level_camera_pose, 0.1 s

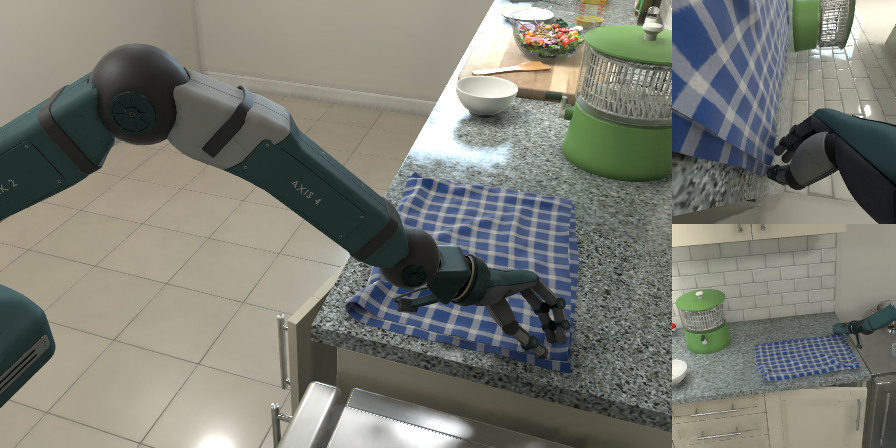R 285 583 607, 58 70 -43, 71 -17 69, 16, tips 15 31 125, 21 62 125, 4 62 125. Camera 1523, 0 55 84, 100 -1 0
R571646402558570457571483569016t500500500i500500500m500500500

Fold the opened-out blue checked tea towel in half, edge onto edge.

R571646402558569457571483569016
